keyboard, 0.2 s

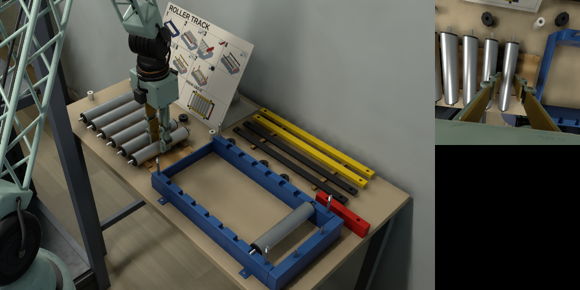R -172 944 1120, 0 100 0, 68 0 -73, 37. Camera 990, 0 65 76, 100 0 0

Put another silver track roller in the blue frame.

> r12 x10
